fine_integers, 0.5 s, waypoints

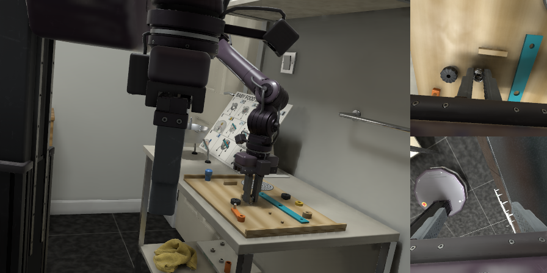R 212 -403 250, 0 0 -100, 0 -100 0, 110. L 425 227 26, 0 0 -100, 92 39 0, 16. Base. Camera 222 -759 360, 6 98 -18, 99 -3 13
21186,-40337,24968,-31400,-7,32,11000,42525,22676,2574,-17294,-26198,-35,1598,0,0,0

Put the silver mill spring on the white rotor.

21216,-40367,24946,-31406,-7,38,11000,40979,26802,7206,-17346,-26279,51,1210,-11,8,2
